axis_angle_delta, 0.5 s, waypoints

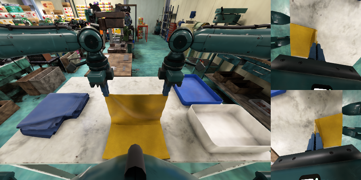R 415 -134 239, 0 0 -100, -100 0 0, 3. L 410 127 241, 0 0 -100, 100 0 0, 4. Base. Head 0 40. Camera 114 0 505, 77 0 -64, 0 -100 0

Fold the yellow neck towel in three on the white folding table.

right gripper: 0.5
left position: 0.0 0.0 0.0; gripper: 0.6
base: 0.0 0.0 0.0
head: 0.1 0.0
